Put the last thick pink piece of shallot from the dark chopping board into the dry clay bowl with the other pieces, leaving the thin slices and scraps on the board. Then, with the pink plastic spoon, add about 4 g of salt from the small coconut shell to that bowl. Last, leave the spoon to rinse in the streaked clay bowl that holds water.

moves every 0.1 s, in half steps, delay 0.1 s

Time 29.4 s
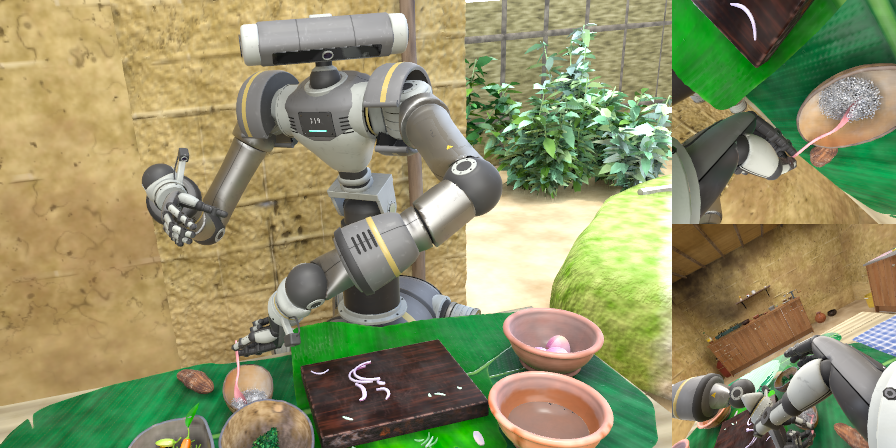C518 R441565474587535465465494407081t513490603i518589604m503589605r489590602l476588586e412600575 L450621459405532502473426439000t513467604i520456605m505456605r492466553l482467549e554555458

Lt500493498i499505498r500500498l500500498
Lr500500498l500500498
L500498500
L500492500r500500498l500499498
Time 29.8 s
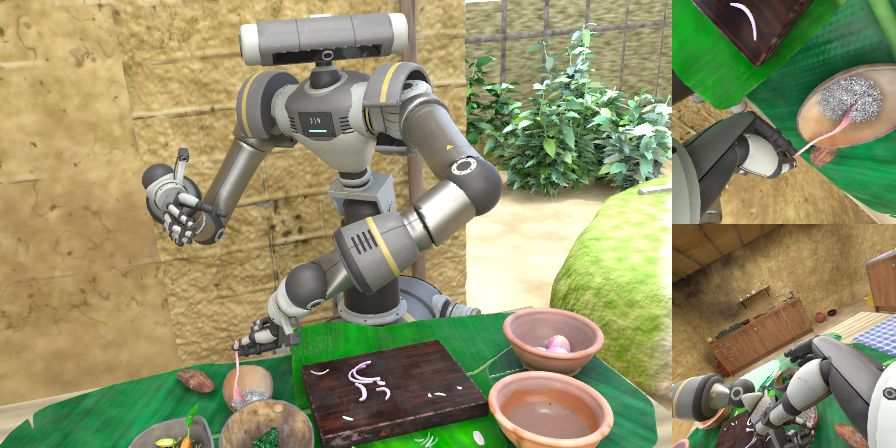C518 R441565474587535465465494407081t513490603i518589604m503589605r489590602l476588586e412600575 L450621459405532502473426439000t513467604i520457605m506456605r492466551l482467546e554555458

L502484500
L502474502502500504500
L506472502508500510500i499504499r500499499l500499499
L514476504518498518500
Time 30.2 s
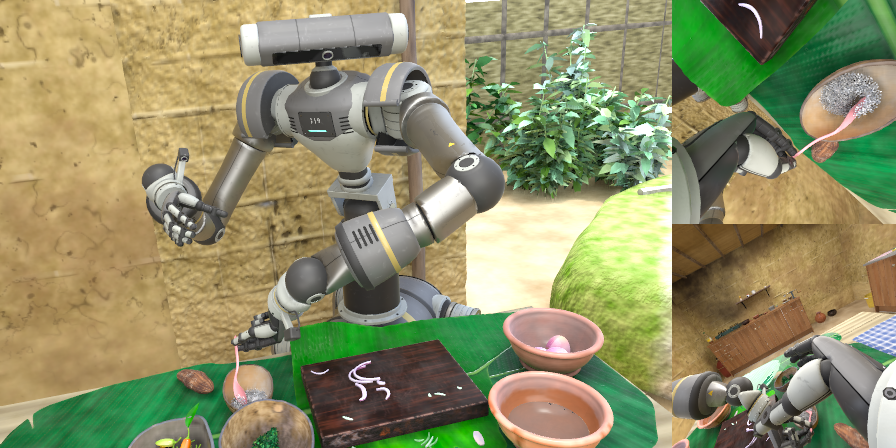C518 R441565474587535465465494407081t513490603i518589604m503589605r489590602l476588586e412600575 L451617459405530503475426438000t513467604i520457605m506456605r492466549l482466545e556554458

L520482506524496524500
L522484506526494526500
L518486504522494522500t501493497r499499499
L512492502514496516500
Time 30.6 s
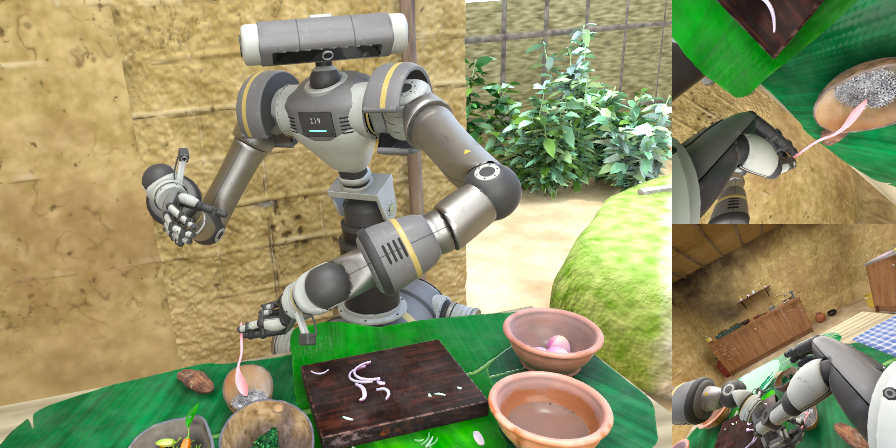C518 R441565474587535465465495407081t513490603i518589604m503589605r489590602l476588586e412600575 L455612460401513503489435425000t513467604i521457606m506456605r492465549l482466544e565561463

L506496500506498510500
L502498500502500504500
hold
hold
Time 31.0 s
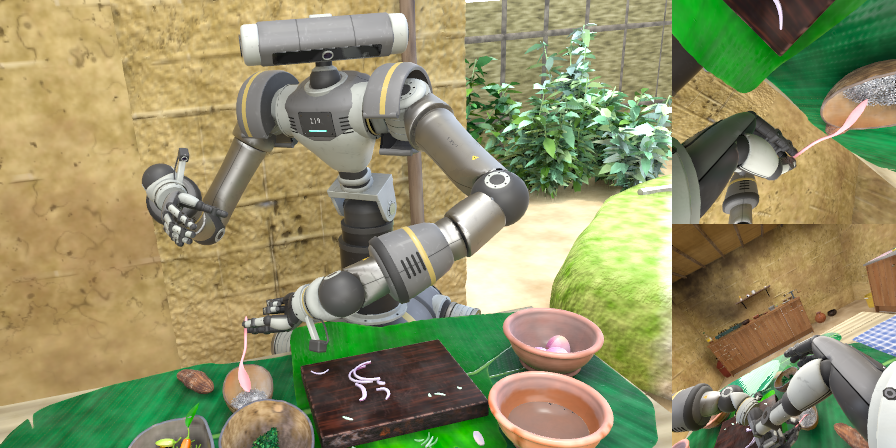C518 R441565474587535465465494407081t513490603i518589604m503589605r489590602l476588586e412600575 L456611460400506502494437422000t513467604i521457606m506456605r491465548l482465544e567562464

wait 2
L500502502
L500506502502502498500
L500510502504506496500
L500512500506508494500
L500514500506510492500
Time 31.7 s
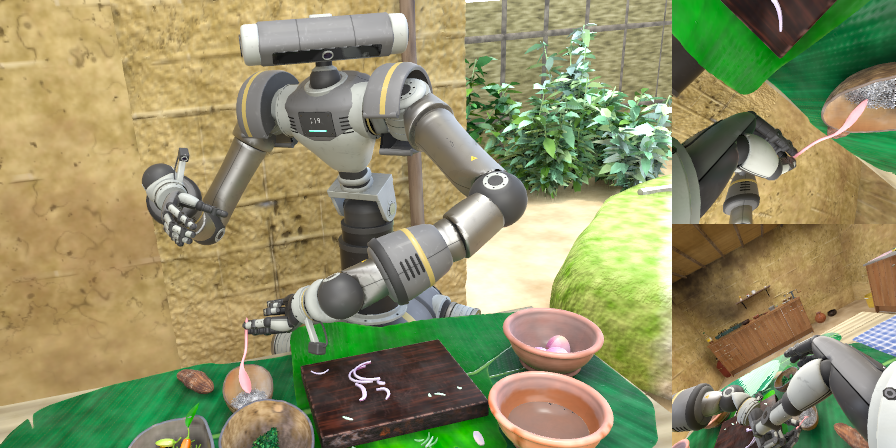C518 R441565474587535465465494407081t513490603i518589604m503589605r489590602l476588586e412600575 L456612461400508505491439421000t513467604i521457606m506456605r491465548l482465544e565563464

L500514500504508494500
L500514500500506494500
L502514500494506496500t502493498m499504498
L502512498486502498500e496488494
